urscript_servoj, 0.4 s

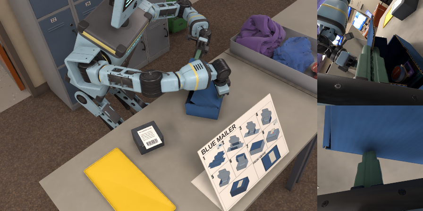R joints 126 11 -100 55 -70 79 7, 639 -50 106, -3 22 -98, -57 80 19, 0. L joints 91 60 -75 114 -11 34 7, 470 97 183, 8 -100 0, -24 -2 -97, 2. Torso joints 366. Base. Camera 881 -1135 1188, -33 61 -72, 92 39 -9
servoj([2.1930, 0.1886, -1.7406, 0.9643, -1.2228, 1.3754, 0.1247]) # right
rq_move(255) # right
servoj([1.5882, 1.0526, -1.3028, 1.9814, -0.1970, 0.5850, 0.1303]) # left
rq_move(250) # left
set_torso([0.366])
set_base([0.000, 0.000, 0.0000])

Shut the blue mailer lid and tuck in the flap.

servoj([2.1913, 0.1922, -1.7421, 0.9728, -1.2253, 1.3708, 0.1302]) # right
servoj([1.4474, 1.0217, -1.1898, 1.9548, -0.2964, 0.6113, -0.3127]) # left
rq_move(255) # left
set_base([0.000, 0.000, -0.0001])
